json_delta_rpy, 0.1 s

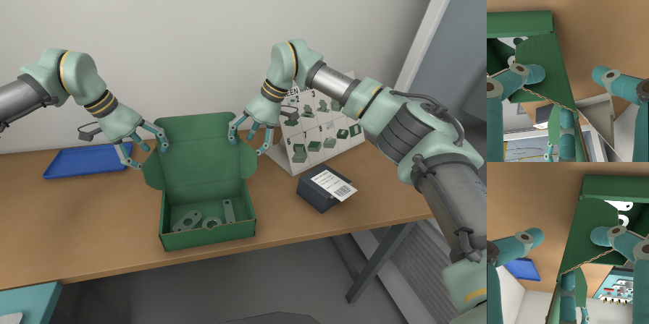R 638 -111 206, 10 37 -92, -90 44 8, 57, tips 0 -37 146, 32 17 146, -31 18 146. L 630 144 206, 13 -37 -92, 86 50 -8, 56, tips 0 37 147, 32 -17 146, -30 -18 147. Base. Camera 113 -14 565, 77 -13 -63, -17 -99 0

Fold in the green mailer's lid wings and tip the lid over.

{"right": {"position": {"x": -2.7, "y": 6.1, "z": 0.2}, "rotation": {"roll": -0.1, "pitch": 0.0, "yaw": -0.2}, "index": {"index_x": -0.1, "index_y": 1.1, "index_z": 0.4}}, "left": {"position": {"x": -2.8, "y": -6.2, "z": 0.5}, "rotation": {"roll": 0.0, "pitch": 0.1, "yaw": 0.3}}}
